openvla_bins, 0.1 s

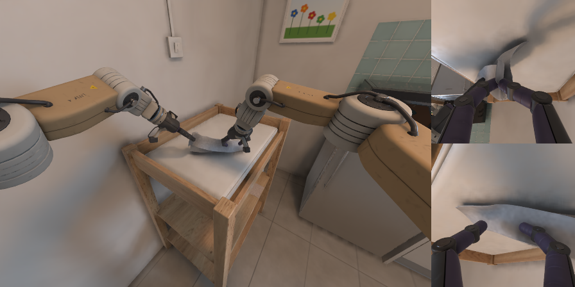R 79 2 636, -10 39 91, -98 11 -16, 46, tips 0 -32 146, 0 31 147. L -100 -24 573, 52 41 75, -66 -37 66, 0, tips 0 1 143, 0 -11 149. Head -10 33. Camera 1305, 0 -83 -55

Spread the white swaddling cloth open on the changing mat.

126 133 131 128 128 128 94 128 128 128 128 128 128 128 128 128 128 128 128 0 128 128 128 128 128 128 128 128
